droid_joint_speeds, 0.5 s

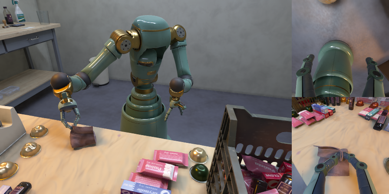R joints 0 48 44 98 67 -63 69, 406 -499 799, 84 -3 -54, -4 -100 0, 0, tips 0 -3 98, 0 7 99. L joints 39 1 -49 98 23 -115 145, 355 -39 643, 0 0 -100, 0 -100 0, 83, tips 0 50 96, 0 -49 97. Torso joints 200. Camera 932 -548 1165, -75 45 -48, 51 86 1

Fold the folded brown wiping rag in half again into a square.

[0.09, 0.03, 0.02, -0.34, 0.50, -0.11, -0.67, 1.00, 0.000, 0.000, 0.000, 0.000, 0.000, 0.000, 0.00, 0.00, 0.00, 0.00, 0.00, 0.00, 0.00, 0.00, 0.000, 0.000, 0.000, 0.000, 0.000, 0.000, 0.000]
